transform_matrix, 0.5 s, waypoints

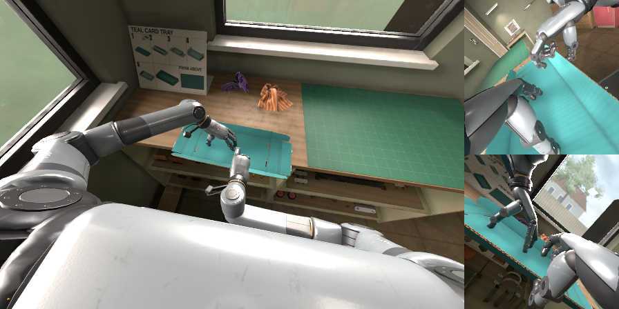R 412 33 833, 51 -3 -86, 86 -5 51, 29, tips 18 15 108, 27 77 109, 6 44 75, -13 40 67. L 497 131 817, -2 -3 -100, -3 100 -3, 96, tips 17 10 121, 29 -106 123, 6 -108 125, -18 -107 121. Base. Head 10 60. Camera 111 11 1423, 49 9 -86, 17 -98 0
right matrix: 0.059 0.860 0.507 0.412 0.998 -0.049 -0.032 0.033 -0.003 0.508 -0.861 0.833; gripper: 0.029; thumb: 0.018 0.015 0.108; index: 0.027 0.077 0.109; middle: 0.006 0.044 0.075; ring: -0.013 0.040 0.067
left matrix: -0.999 -0.030 -0.015 0.497 -0.030 0.999 -0.032 0.131 0.016 -0.032 -0.999 0.817; gripper: 0.096; thumb: 0.017 0.010 0.121; index: 0.029 -0.106 0.123; middle: 0.006 -0.108 0.125; ring: -0.018 -0.107 0.121
base: 0.000 0.000 0.000
head: 0.175 1.048

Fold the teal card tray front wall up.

right matrix: 0.060 0.866 0.496 0.431 0.998 -0.050 -0.034 0.030 -0.004 0.497 -0.868 0.847; gripper: 0.027; thumb: 0.018 0.015 0.104; index: 0.026 0.077 0.109
left matrix: -0.999 -0.036 -0.039 0.495 -0.036 0.999 -0.008 0.136 0.040 -0.007 -0.999 0.797; gripper: 0.086; thumb: 0.017 0.008 0.122; middle: 0.006 -0.102 0.126
head: 0.172 1.046
